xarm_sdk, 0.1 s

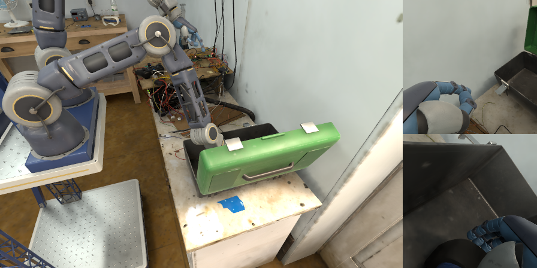R 749 -211 49, 0 0 -100, 100 0 0, 70, tips 12 -2 104, 17 81 105, 4 80 105, -11 81 102. L 680 73 414, -13 -38 -92, -99 10 10, 0, tips 28 -66 80, 24 -93 102, 4 -34 54, -9 -32 50. Camera 480 -718 688, 22 72 -65, 95 -30 -1
right.set_servo_cartesian([748.5, -211.2, 48.7, -180.0, 0.1, 90.1])
right.set_gripper_position(742)
right.move_thumb(12.3, -2.3, 104.3)
right.move_index(17.2, 81.1, 105.3)
right.move_middle(3.6, 80.3, 105.0)
right.move_ring(-10.6, 80.9, 102.1)
left.set_servo_cartesian([679.9, 73.3, 413.5, 173.7, -22.7, -93.3])
left.set_gripper_position(0)
left.move_thumb(27.9, -65.8, 79.5)
left.move_index(24.1, -92.6, 101.9)
left.move_middle(4.4, -34.1, 53.5)
left.move_ring(-8.7, -31.9, 49.5)

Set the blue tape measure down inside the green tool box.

right.set_servo_cartesian([748.4, -211.2, 51.6, -180.0, 0.1, 90.2])
right.set_gripper_position(746)
right.move_thumb(12.4, -2.9, 103.7)
right.move_index(17.1, 81.6, 104.7)
right.move_middle(3.7, 80.5, 105.0)
right.move_ring(-10.5, 81.1, 102.6)
left.set_servo_cartesian([679.8, 73.1, 413.5, 173.7, -22.7, -93.3])
left.move_thumb(28.2, -66.0, 79.7)
left.move_index(24.2, -92.1, 101.9)
left.move_middle(4.4, -34.3, 54.1)
left.move_ring(-8.8, -31.0, 50.1)
